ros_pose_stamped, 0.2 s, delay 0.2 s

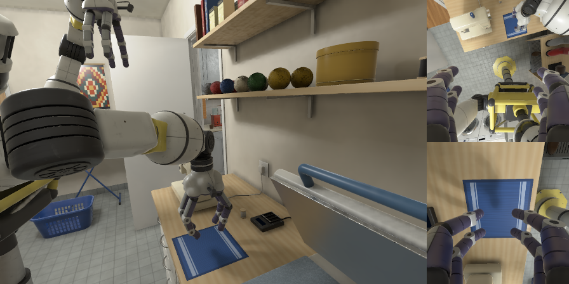R 755 -20 97, 0 -1 -100, -96 -26 0, 72, tips 30 -48 234, 29 49 234, -29 48 234, -29 -48 234. L 434 173 763, 0 0 -100, 0 -100 0, 202, tips 29 117 235, 29 -117 234, -29 -117 234, -29 117 234. Camera 713 -764 592, 12 97 -21, 99 -13 -6
right_pose: {position: {x: 0.7551, y: -0.0198, z: 0.0970}, orientation: {x: 0.795, y: -0.607, z: 0.002, w: 0.003}}
right_gripper: {position: 0.0716}
right_thumb: {thumb_x: 0.0296, thumb_y: -0.0483, thumb_z: 0.2344}
right_index: {index_x: 0.0295, index_y: 0.0488, index_z: 0.2341}
right_middle: {middle_x: -0.0295, middle_y: 0.0480, middle_z: 0.2341}
right_ring: {ring_x: -0.0295, ring_y: -0.0482, ring_z: 0.2344}
left_pose: {position: {x: 0.4339, y: 0.1733, z: 0.7631}, orientation: {x: 1.000, y: 0.000, z: 0.000, w: 0.000}}
left_gripper: {position: 0.2017}
left_thumb: {thumb_x: 0.0295, thumb_y: 0.1169, thumb_z: 0.2345}
left_index: {index_x: 0.0295, index_y: -0.1169, index_z: 0.2345}
left_middle: {middle_x: -0.0295, middle_y: -0.1169, middle_z: 0.2345}
left_ring: {ring_x: -0.0295, ring_y: 0.1169, ring_z: 0.2345}

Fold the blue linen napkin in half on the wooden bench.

right_pose: {position: {x: 0.7546, y: -0.0199, z: 0.0733}, orientation: {x: 0.795, y: -0.606, z: 0.002, w: 0.002}}
right_gripper: {position: 0.0720}
right_thumb: {thumb_x: 0.0296, thumb_y: -0.0486, thumb_z: 0.2345}
right_index: {index_x: 0.0295, index_y: 0.0492, index_z: 0.2341}
right_middle: {middle_x: -0.0295, middle_y: 0.0484, middle_z: 0.2342}
right_ring: {ring_x: -0.0295, ring_y: -0.0486, ring_z: 0.2344}
left_pose: {position: {x: 0.4338, y: 0.1730, z: 0.7630}, orientation: {x: 1.000, y: 0.000, z: 0.000, w: 0.000}}
